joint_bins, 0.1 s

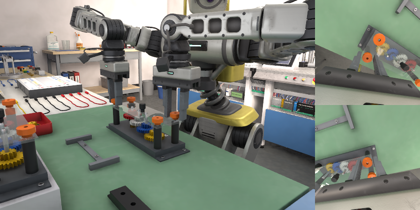R joints 113 37 -106 120 -74 80 92, 354 -109 97, 0 0 -100, -22 -98 0, 35. L joints 102 42 -93 124 100 -89 -92, 341 121 97, 0 0 -100, 11 -99 0, 35. Torso joints 305. Base. Camera 817 516 285, -70 -67 -26, -69 72 0

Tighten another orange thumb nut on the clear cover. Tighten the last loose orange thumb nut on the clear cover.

125 128 132 128 126 131 87 81 131 128 124 128 129 131 170 81 128 128 128 128
